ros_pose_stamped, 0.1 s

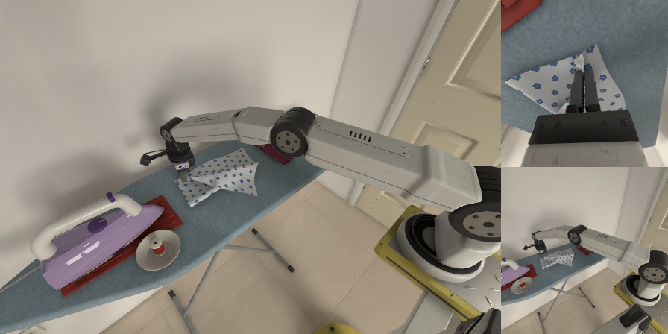R 721 247 904, 6 2 -100, 95 -32 5, 2. Camera 173 426 1452, 56 -47 -68, -65 -76 0
pose: {position: {x: 0.7207, y: 0.2472, z: 0.9044}, orientation: {x: 0.810, y: 0.585, z: 0.032, w: 0.008}}
gripper: {position: 0.0022}

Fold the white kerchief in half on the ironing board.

pose: {position: {x: 0.7205, y: 0.2472, z: 0.9045}, orientation: {x: 0.811, y: 0.585, z: 0.032, w: 0.008}}
gripper: {position: 0.0202}
